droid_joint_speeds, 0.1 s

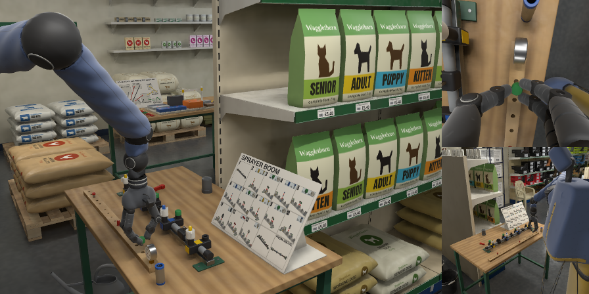R joints 69 118 -111 118 -50 -9 -53, 170 -768 932, 0 0 -100, -74 67 0, 12, tips 0 -18 176, 15 16 178, -15 16 177. Torso joints 891. Base. Camera -946 -1317 1584, 93 23 -28, 24 -97 -1

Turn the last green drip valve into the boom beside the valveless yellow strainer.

[-0.10, 0.20, 0.41, 0.18, -0.29, 0.12, -0.10, 1.00, 0.000, 0.000, 0.000, 0.000, 0.000, 0.000, 0.000, 0.000, 0.000, 0.001, 0.000, 0.000, 0.00]
